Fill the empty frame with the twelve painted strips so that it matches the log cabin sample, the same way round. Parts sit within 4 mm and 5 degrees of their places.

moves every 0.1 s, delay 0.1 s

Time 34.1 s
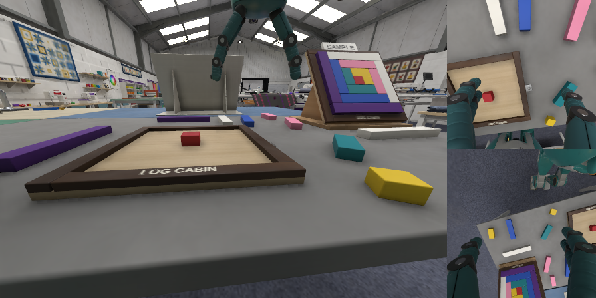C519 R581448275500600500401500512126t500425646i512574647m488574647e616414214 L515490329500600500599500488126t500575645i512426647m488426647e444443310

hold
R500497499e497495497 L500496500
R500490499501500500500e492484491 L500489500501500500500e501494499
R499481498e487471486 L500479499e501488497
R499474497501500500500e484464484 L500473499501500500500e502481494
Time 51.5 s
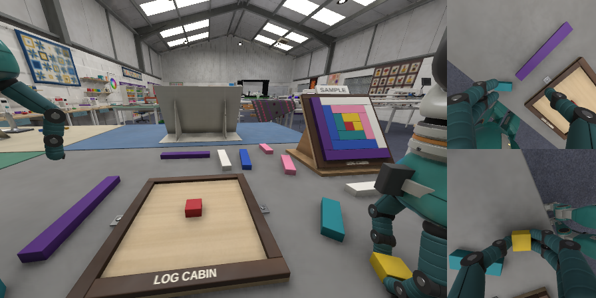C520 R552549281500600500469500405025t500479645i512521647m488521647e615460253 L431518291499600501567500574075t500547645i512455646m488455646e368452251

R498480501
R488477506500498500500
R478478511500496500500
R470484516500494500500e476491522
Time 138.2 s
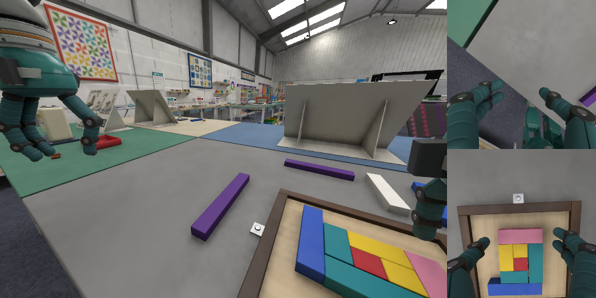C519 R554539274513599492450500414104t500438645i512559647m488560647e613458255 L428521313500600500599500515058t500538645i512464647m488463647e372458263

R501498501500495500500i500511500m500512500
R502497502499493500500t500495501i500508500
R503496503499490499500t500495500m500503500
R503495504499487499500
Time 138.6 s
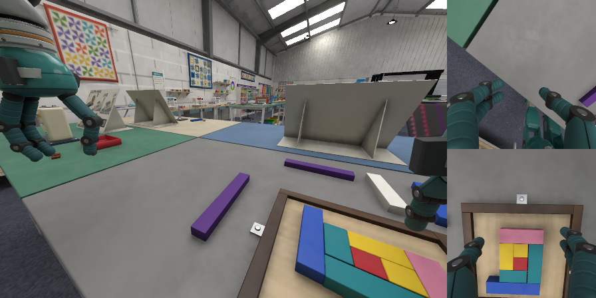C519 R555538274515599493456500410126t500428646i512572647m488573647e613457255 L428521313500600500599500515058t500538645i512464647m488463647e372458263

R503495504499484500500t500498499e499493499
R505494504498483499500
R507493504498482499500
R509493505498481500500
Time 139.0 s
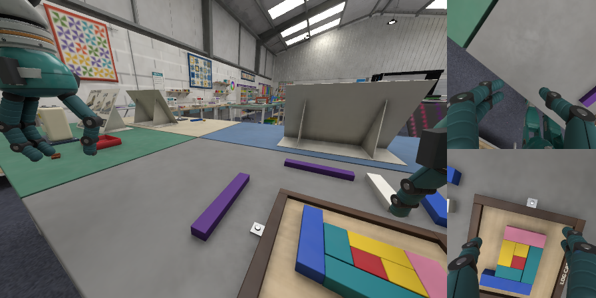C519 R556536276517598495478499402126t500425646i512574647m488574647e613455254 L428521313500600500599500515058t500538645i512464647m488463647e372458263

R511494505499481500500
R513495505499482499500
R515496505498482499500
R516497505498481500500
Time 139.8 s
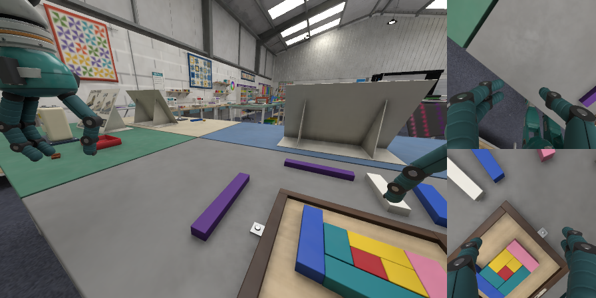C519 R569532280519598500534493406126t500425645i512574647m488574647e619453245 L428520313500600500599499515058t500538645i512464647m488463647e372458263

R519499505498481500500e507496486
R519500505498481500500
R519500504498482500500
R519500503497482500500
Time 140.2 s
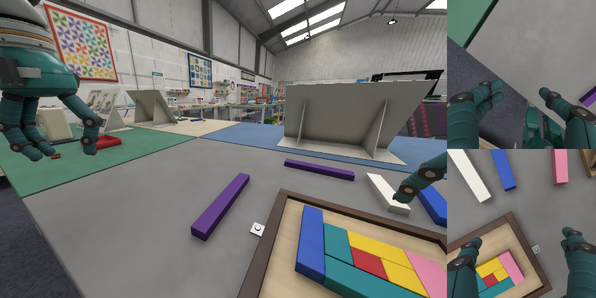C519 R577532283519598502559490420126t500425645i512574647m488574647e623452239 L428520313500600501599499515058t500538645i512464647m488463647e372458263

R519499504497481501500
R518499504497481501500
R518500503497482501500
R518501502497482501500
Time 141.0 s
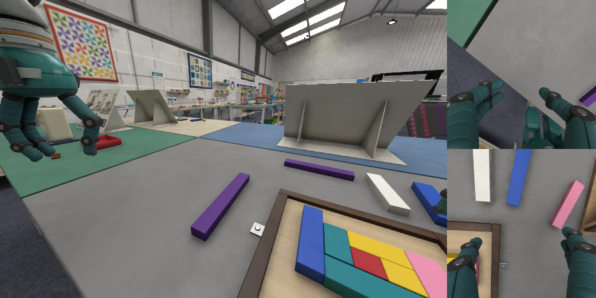C519 R593532285515599502593487466126t500425645i512574647m488574647e628452228 L428521313500600500599500515058t500538645i512464647m488463647e372458263

R518500503497482501500
R518500503497482501500
R519501503496481502500e501497494
R519502502496481502500
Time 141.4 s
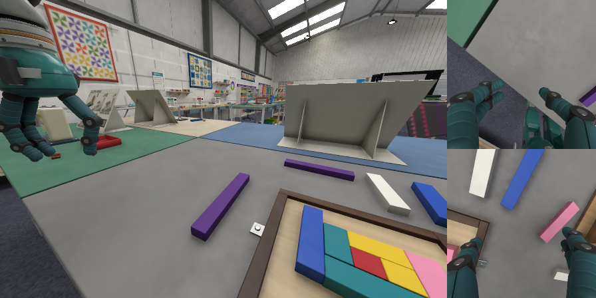C519 R601532287513599501599487493126t500425645i512574647m488574647e629452224 L428521313500600500599500515058t500538645i512464647m488463647e372458263

R519501502497482501500
R519503501496482501500
R518503502496482502500
R518504502496482502500
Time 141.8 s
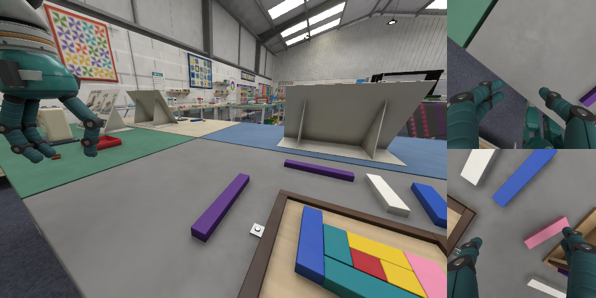C519 R610534287510599498597490522126t500425645i512574647m488574647e630452222 L428521313500600500599500515058t500538645i512464647m488463647e372458263

R518504501496482502500
R517505500496483502500
R516506499497485502500
R514506498497487502500
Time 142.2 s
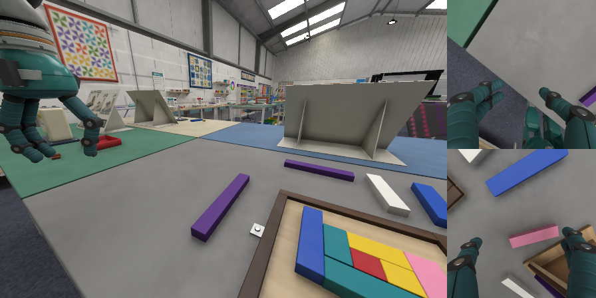C519 R617536288508600495588496547126t500425645i512574647m488574647e630453222 L428521313500600500599500515058t500538645i512464647m488463647e372458263

R513506498498489501500
R510507498498492501500
R509507497499495500500
R508506497500497500500
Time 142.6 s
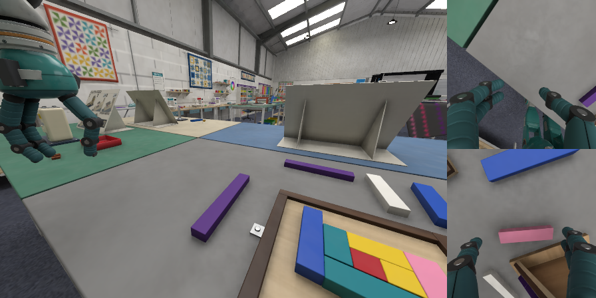C519 R623538287506599492579500561126t500425645i512574647m488574647e630455222 L428521313500600500599500515058t500538645i512464647m488463647e372458263

R508505498
R507504498
R505503499
R504502499
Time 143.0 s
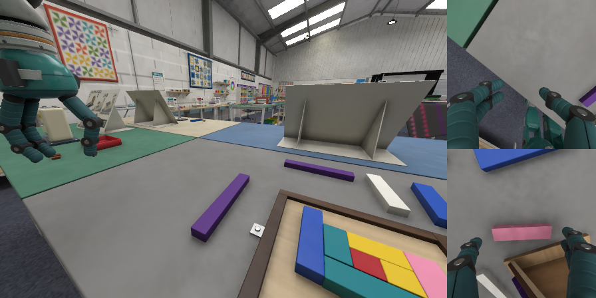C519 R626541286506599492577500564126t500425645i512574647m488574647e631455221 L428521313500600500599500515058t500538645i512464647m488463647e372458263

R502502499
hold
hold
R500500500
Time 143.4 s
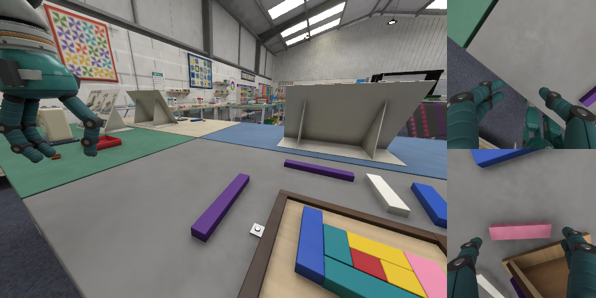C519 R627542285506599492577500563126t500425645i512574647m488574647e631456221 L428521313500600500599500515058t500538645i512464647m488463647e372458263

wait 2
R500501500
R500504500
R499506500
R499505500
R500505500
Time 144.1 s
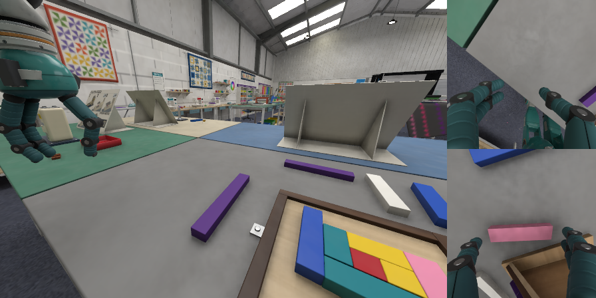C519 R627543285506599492577500564126t500425645i512574647m488574647e631456221 L428521313500600500599500515058t500538645i512464647m488463647e372458263

R500506500
R500506500
R500505500
R499505500
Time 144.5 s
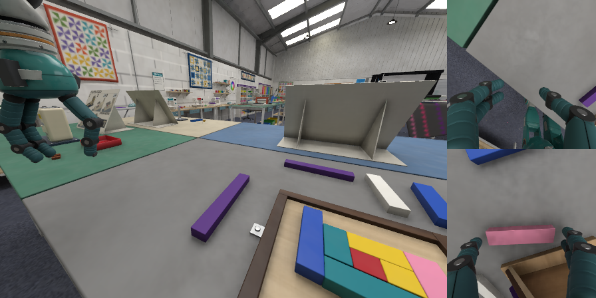C519 R627546285506599492577500563126t500425645i512574647m488574647e631457222 L428521313500600500599500515058t500538645i512464647m488463647e372458263

R499506500
R499506500
R500506500
R500504500
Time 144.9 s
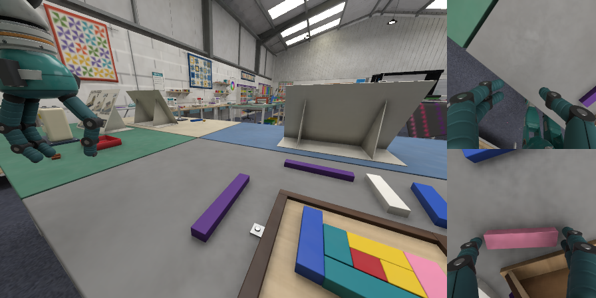C519 R627548285506599492577500564126t500425645i512574647m488574647e631458223 L428521313500600500599500515058t500538645i512464647m488463647e372458263

R500502500
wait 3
Rt500505500i500495500m500495500
hold
Rt500505500
Rt500504500i500497499m500496499
Rt500504500i500496500m500496500
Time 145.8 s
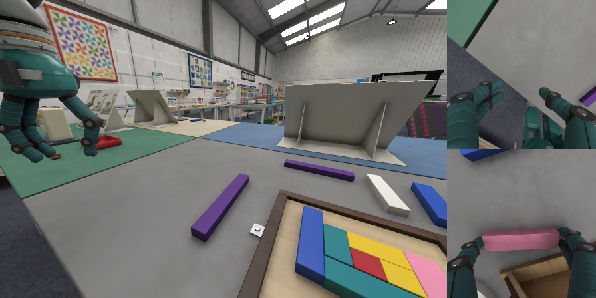C519 R627549285506599492577500564120t500431646i512569647m488568647e631458223 L428521313500600500599500515058t500538645i512464647m488463647e372458263

Ri500496500m500496500
Rt500498500i500495500m500499500
Rt500503502i500498501m500497501
Rt500508503i500496502m500494502
Rt500514503i500494502m500491502
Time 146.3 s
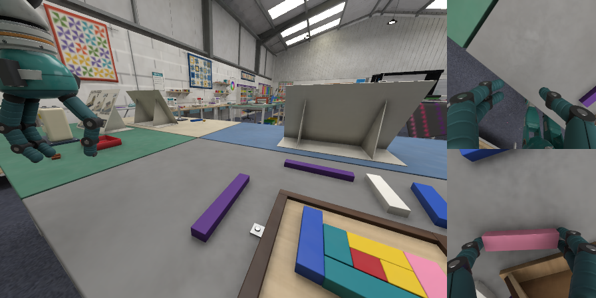C519 R627549285506599492577500563118t500430645i512565647m488566647e631458223 L428521313500600500599500515058t500538645i512464647m488463647e372458263

Ri500492502
Rm500491502
Ri500491502m500490502
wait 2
R500498500
R499496500
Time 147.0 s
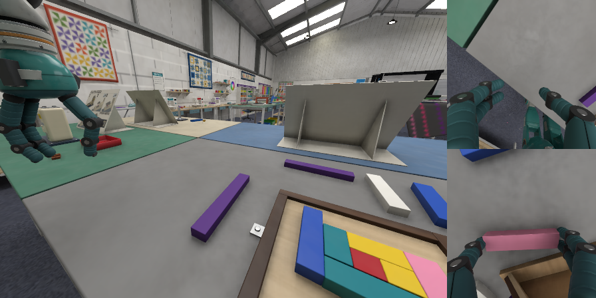C519 R627549285506599492577500564115t500434646i512565647m488565647e631458223 L428521313500600500599500515058t500538645i512464647m488463647e372458263

R499491501e499494501
R498488502
R495484503
R492480503
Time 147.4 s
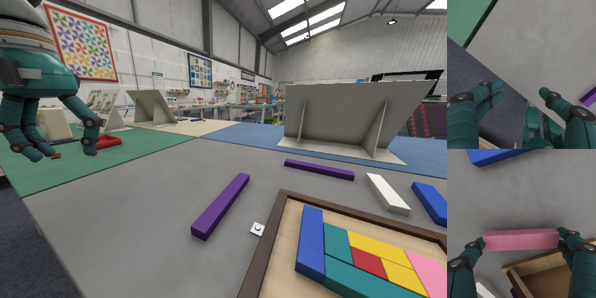C519 R626544286506599492577500563115t500434646i512565647m488565647e631456223 L428521313500600500599500515058t500538645i512464647m488463647e372458263

R484481504499500500500
R476485505499501500500
R470489507500504500500
R468492507500507500500
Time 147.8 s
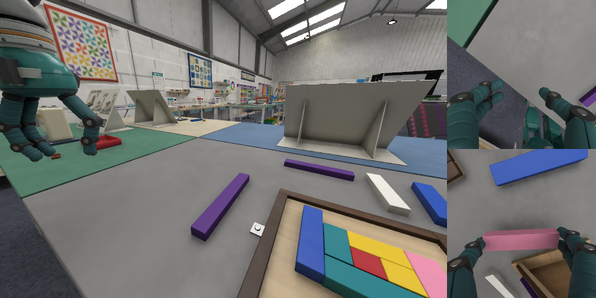C519 R618537288506599492578500562115t500434646i512565647m488565647e630454223 L428521313500600500599500515058t500538645i512464647m488463647e372458263

R467495505499512500500
R466496505500516500500
R466497504500517501500
R467498503500518501500e493497515
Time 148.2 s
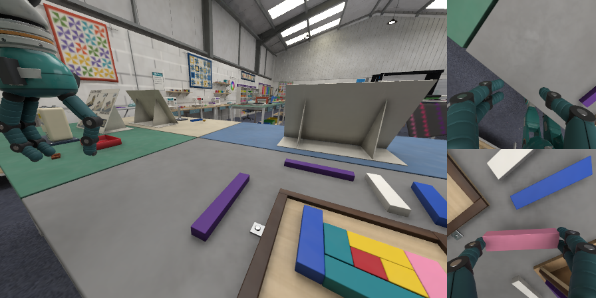C519 R603535290505599491589500546115t500434646i512565647m488565647e628454229 L428521313500600500599500515058t500538645i512464647m488463647e372458263

R467499503500518500500
R467499504500518500500
R466500503500518500500
R466500502500518500500
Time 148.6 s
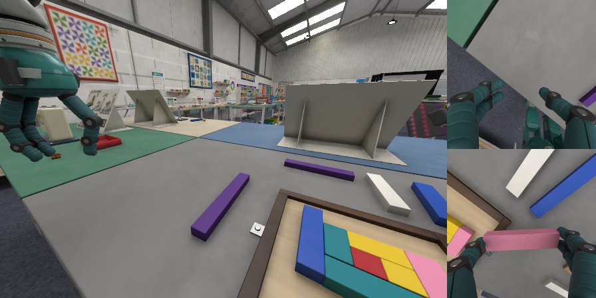C519 R589534292502599490598500520115t500434646i512565647m488565647e625453236 L428521313500600500599500515058t500538645i512464647m488463647e372458263

R466500502500518501500
R467500503500518501500
R467500502500518500500
R467500501500518500500e488498517
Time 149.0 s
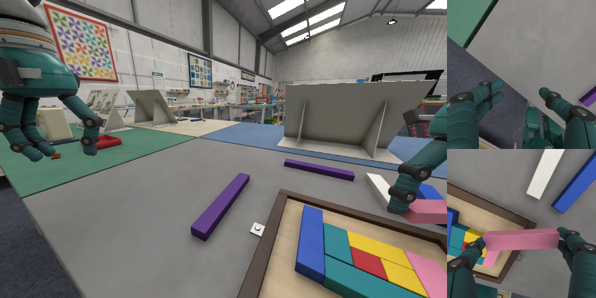C519 R573534293499599490600501493115t500434646i512565647m488565647e621454243 L428521313500600500599500515058t500538645i512464647m488463647e372458263

R467501501500517500500
R468502501500517500500
R472504501500518501500
R478506501500517501500
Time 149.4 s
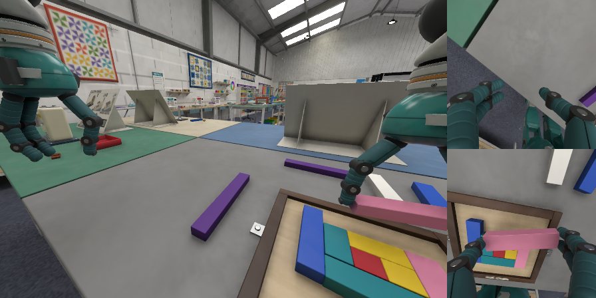C519 R559535293496599490594500467115t500434646i512565647m488565647e615454251 L428521313500600500599500515058t500538645i512464647m488463647e372458263

R487510500500514500500
R495512500500510500500
R499510500500505500500
R500506501
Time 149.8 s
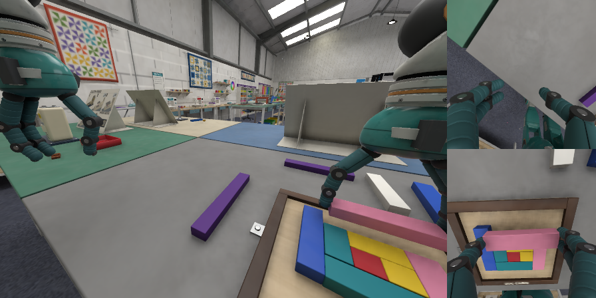C519 R554539293494599491586500450115t500434646i512565647m488565647e613456255 L428521313500600500599500515058t500538645i512464647m488463647e372458263

hold
hold
hold
R499501499
R498503499
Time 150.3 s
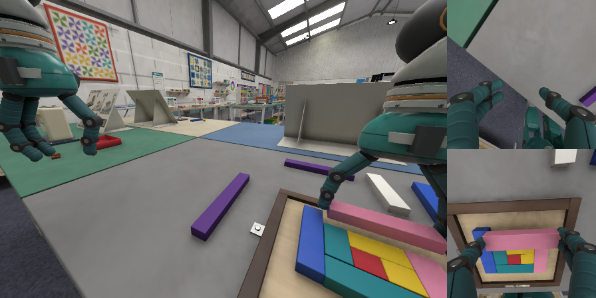C519 R554540294494599491586500449115t500434646i512565647m488565647e613457255 L428521313500600500599500515058t500538645i512464647m488463647e372458263

R498504500
R499505500
R500505500
R500504500
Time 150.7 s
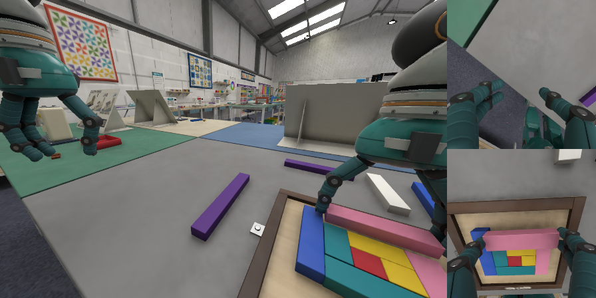C519 R553542293494599491586500449115t500434646i512565647m488565647e612458256 L428521313500600500599500515058t500538645i512464647m488463647e372458263

R500503500
hold
R500500500
hold
hold
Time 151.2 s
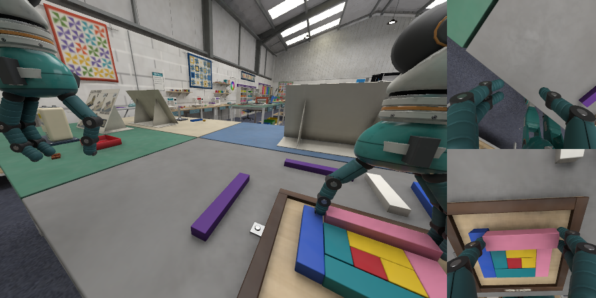C519 R553543294494599491586501449115t500434646i512565647m488565647e612459256 L428521313500600500599500515058t500538645i512464647m488463647e372458263

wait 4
R500499500
hold
R499499500
R499499500
R499499500500501500500
R499500500
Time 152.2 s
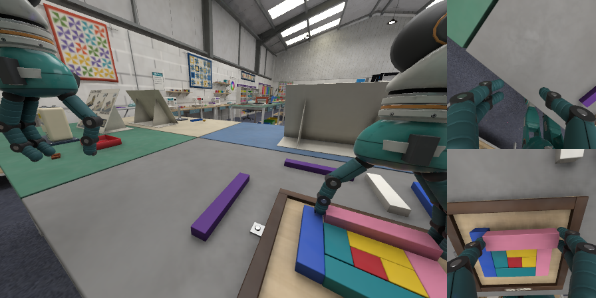C519 R553542294494599491586500449115t500434646i512565647m488565647e612458256 L428521313500600500599500515058t500538645i512464647m488463647e372458263

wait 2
Rt500508502i500494501m500491502
Rt500503501i500498501m500497501
Rt500499500i500501500m500501500
Rt500498500i500502500m500502500
Rt500497500i500503500m500503500
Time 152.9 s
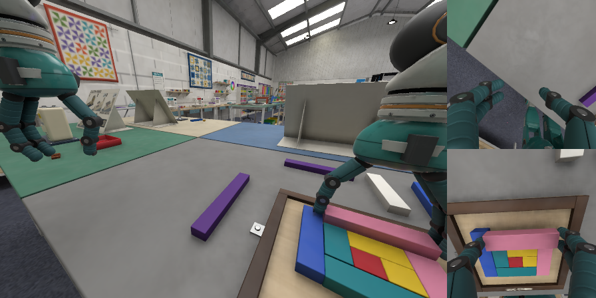C519 R553543294494599491586500449116t500433646i512566647m488566647e612458256 L428521313500600500599500515058t500538645i512464647m488463647e372458263

Rt500496500i500504500m500504500
Rt500495500i500505500m500505500
Rm500504500
hold
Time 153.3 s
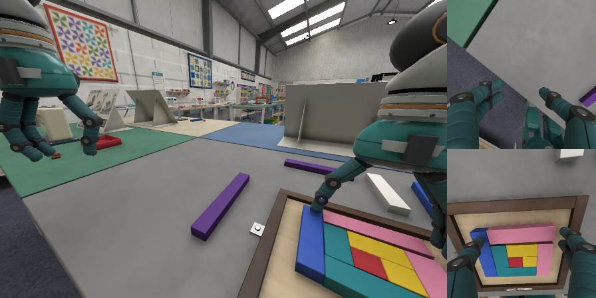C519 R553543294494599491586500449126t500427646i512572647m488572647e612458256 L428521313500600500599500515058t500538645i512464647m488463647e372458263

Ri500501500m500501500
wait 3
R500498500
R499495499
R499492499
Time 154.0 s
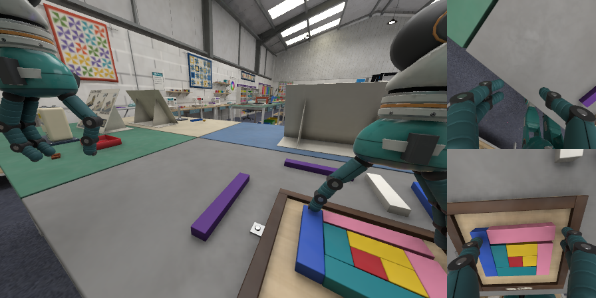C519 R553542294494599491586501449126t500426646i512574647m488573647e612458256 L428521313500600500599500515058t500538645i512464647m488463647e372458263

R500490500
R501491500
R500493500
R500496500
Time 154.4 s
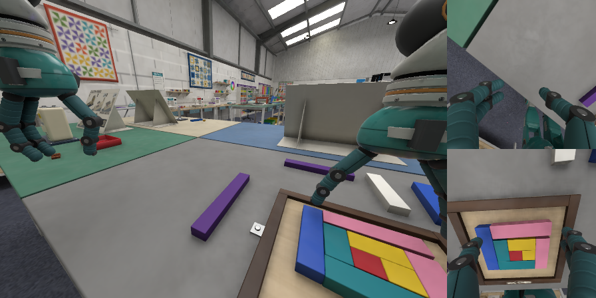C519 R553538293494599491586500449126t500426646i512574647m488573647e612456255 L428521313500600500599500515058t500538645i512464647m488463647e372458263

hold
hold
R502498501t500502500i500497500m500497500
R505495503t500511500i500489500m500489500
R511491505t500511499i500489499m500489499
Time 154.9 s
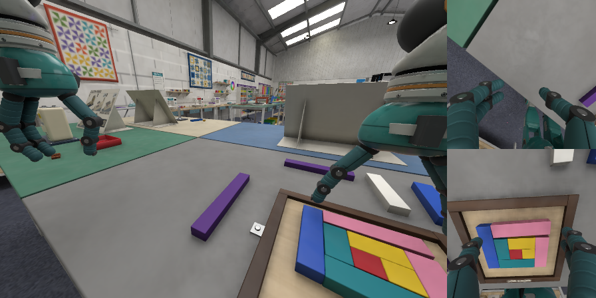C519 R553537293494599491586500449126t500426646i512573647m488573647e613456255 L428521313500600500599500515058t500538645i512464647m488463647e372458263

R517488507501501499500t500510499i500490499m500490499
R524488510502502499500t500507499i500490499m500489499
R530491512501503499500t500506500i500489500m500488500
R534495513501503499500t500506500i500488500m500487500
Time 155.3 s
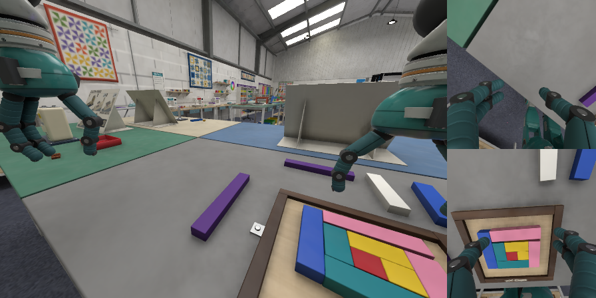C519 R560532297495600493585501448103t500439646i512559647m488559646e615454251 L428521313500600500599499515058t500538645i512464647m488463647e372458263

R535497514502503499500t500506500i500488500m500487500
R536499514502502498500t500507500i500488500m500487500
R536500514502502498500t500508500i500488500m500488500
R535501513501503499500t500509500i500490500m500495500e504499493
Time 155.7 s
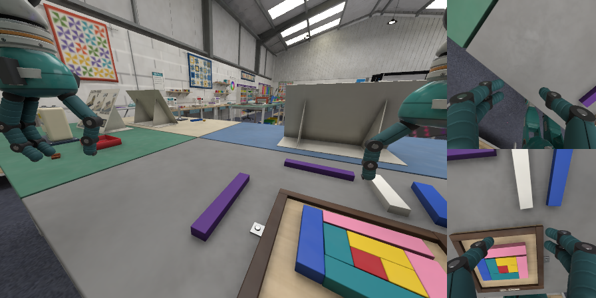C519 R576531303496600495583500444081t500446646i512545647m488544646e619454246 L428521313500600500599500515058t500538645i512464647m488463647e372458263

R535501513501503499500t500509500i500495500m500495500
R536503513502503498500t500509500i500496500
R536507512502503498500t500509500i500498500
R534510513502502499500t500500499i500497500m500497500
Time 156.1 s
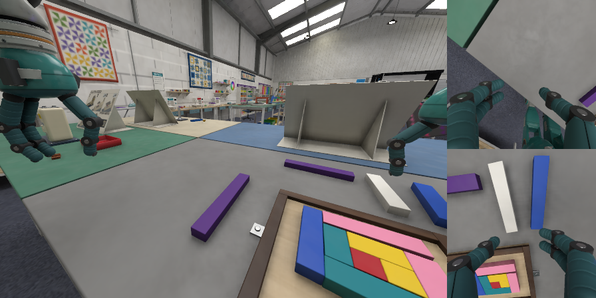C519 R592532308498600497580500440063t500457646i512536647m488536646e621455243 L428521313500600500599500515058t500538645i512464647m488463647e372458263

R529514512502502499500t500503499i500495499m500495499
R522517510502502499500t500501500i500499500m500499500
R517517507501502499500t500507500i500497500m500497500
R511513504501501499500t500503501i500502501m500502501
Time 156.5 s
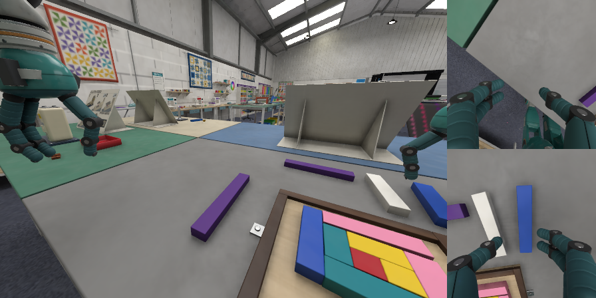C519 R604538313499600500578501438055t500461645i512533646m488533646e621459244 L428521313500600500599500515058t500538645i512464647m488463647e372458263

R506508502t500502500i500502500
hold
hold
R500500500
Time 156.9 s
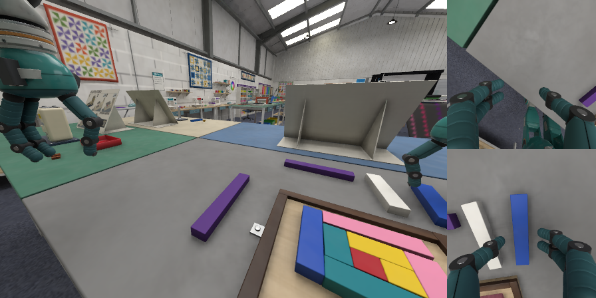C519 R608542315500600500578501437053t500464645i512534647m488534647e621461244 L428521313500600500599500515058t500538645i512464647m488463647e372458263

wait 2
R500502500
R500504500
R500505500
R500505501
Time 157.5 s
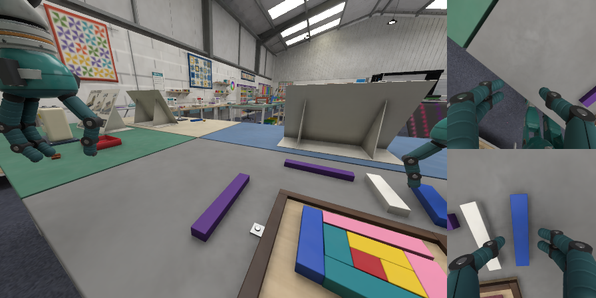C519 R608542315500600501578501437053t500464645i512535646m488534647e621461244 L428521313500600500599500515058t500538645i512464647m488463647e372458263

R500505501
R500505500
R500506500
R500506500
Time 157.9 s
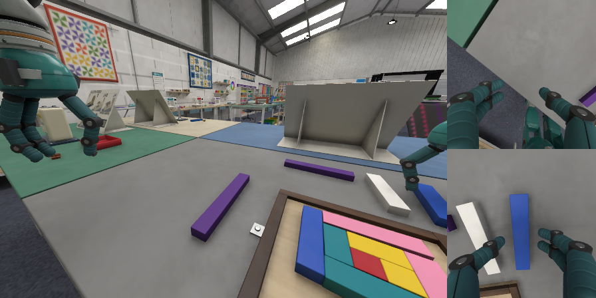C519 R608545315500600501578501437053t500464645i512535646m488534647e621462245 L428521313500600500599500515058t500538645i512464647m488463647e372458263

R500505500
R500505500
R500505500
R500505500
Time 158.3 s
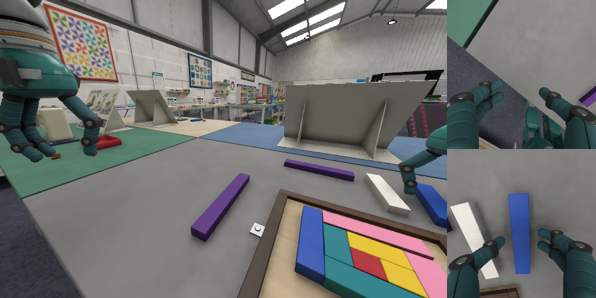C519 R608547315500600501578501437053t500464645i512535646m488534647e621463245 L428521313500600500599500515058t500538645i512464647m488463647e372458263

hold
R500501500
R500500500500501500500
hold
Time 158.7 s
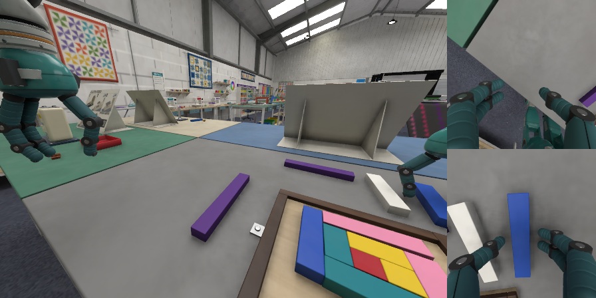C519 R608548315500600501578501437053t500464645i512535646m488534647e621464246 L428521313500600500599500515058t500538645i512464647m488463647e372458263

hold
R500499500t500504500i500496500m500495500
Rt500505500i500495500
Rt500505500m500495500
Rt500505500i500495500m500494500
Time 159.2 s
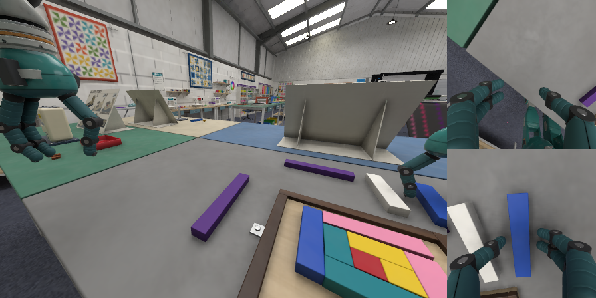C519 R608548315500600500577501436048t500467645i512533647m488531647e621464246 L428521313500600500599500515058t500538645i512464647m488463647e372458263

Rt500505500i500495500m500494500
Rt500505500i500495500m500494500
Rt500505500i500495500m500494500
Rt500505500i500495500m500494500
